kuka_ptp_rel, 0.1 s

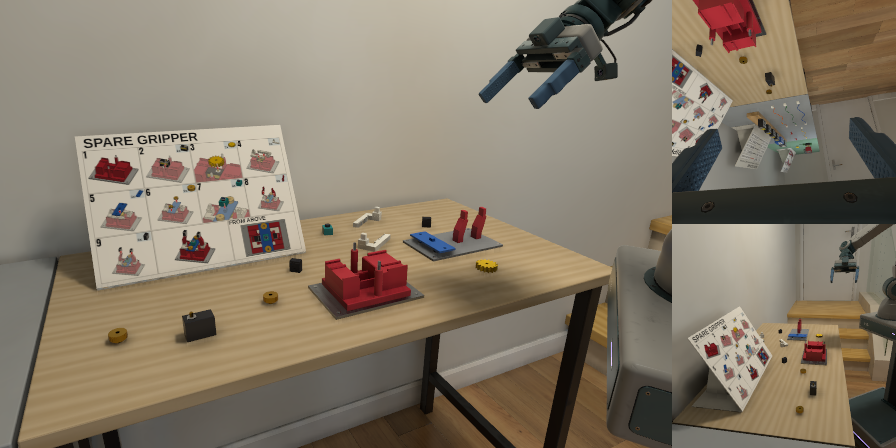R joints 38 -12 -9 137 50 69 63, 351 -76 362, 50 55 -67, -72 69 3, 110. Torso joints 553. Base. Camera 233 670 415, 46 -82 -34, -87 -49 1

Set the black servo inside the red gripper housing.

PTP_REL {A1 0.03, A2 -0.11, A3 -0.04, A4 0.06, A5 -0.03, A6 0.05, A7 -0.02}
SET_base({forward 19.8, left 0.0, turn_left 0.02})
